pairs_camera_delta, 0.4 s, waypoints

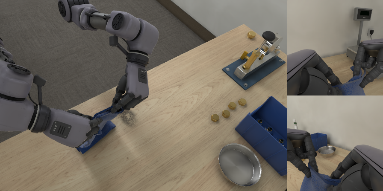R -132 72 594, 33 6 94, 85 41 -33, 0, tips 15 37 125, 21 53 126, 5 45 62, -12 43 56, -28 40 51. L -82 35 618, -59 71 39, -44 -68 58, 0, tips 13 -40 126, 21 -53 126, 5 -45 63, -12 -43 56, -28 -40 51. Base. Camera 757, 10 -57 -82

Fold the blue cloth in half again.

R: position x=+27 y=-11 z=-57 rotation rx=-1.9 ry=+2.0 rz=-1.5 thumb thumb_x=+2 thumb_y=+14 thumb_z=-5 index index_x=-1 index_y=-15 index_z=-6 middle middle_x=+0 middle_y=+0 middle_z=+0 ring ring_x=+0 ring_y=+0 ring_z=+0 little little_x=+0 little_y=-1 little_z=+1 | L: position x=+26 y=-11 z=-54 rotation rx=-2.4 ry=+1.2 rz=-1.0 thumb thumb_x=+3 thumb_y=-17 thumb_z=-6 index index_x=-2 index_y=+17 index_z=-6 middle middle_x=+0 middle_y=+0 middle_z=+0 ring ring_x=+0 ring_y=+0 ring_z=+0 little little_x=+0 little_y=+0 little_z=+0 | base forward=+0 left=+0 turn_left=+0.0
